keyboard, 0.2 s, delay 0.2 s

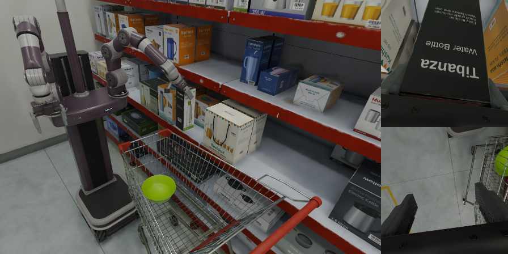R -589 554 853, 0 100 0, 74 0 67, 94. L -5 554 1250, 45 82 35, -62 0 78, 87. Camera 1696, 2 53 85, 100 -4 0

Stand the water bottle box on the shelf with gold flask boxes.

L> d20 f19 w23 q1 x10
